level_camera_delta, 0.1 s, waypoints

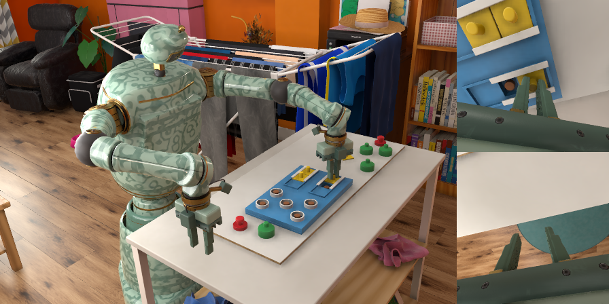R -107 680 902, 0 100 0, 76 0 -65, 41. L 306 732 1319, 0 100 2, 94 -1 35, 13. Base. Camera 786, -3 43 90, 100 6 0

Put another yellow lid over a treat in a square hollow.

R500500500500500500500 L501500501499500500488 B500500500
